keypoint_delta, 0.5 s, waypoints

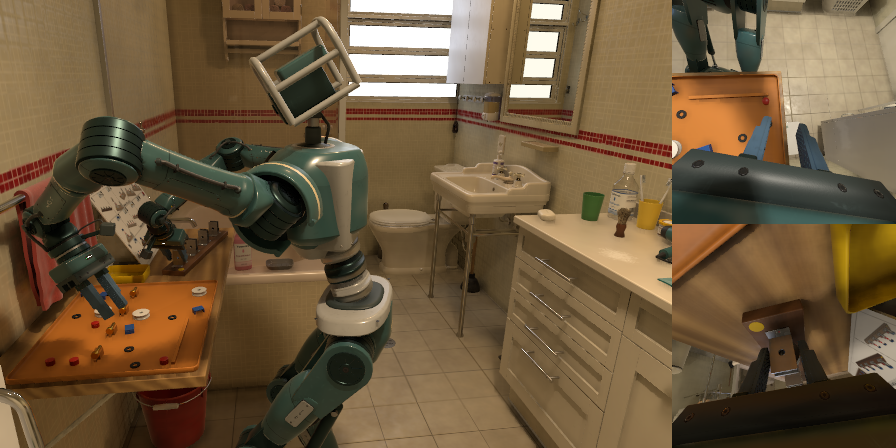R -488 540 1354, 7 82 57, -99 0 12, 39. L -431 437 824, 53 85 -7, -14 0 -99, 36. Base. Camera 590, 0 30 95, 100 -2 0

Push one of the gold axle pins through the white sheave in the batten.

R500465499496501498505502497 L506503527452516488475516482 B500500500
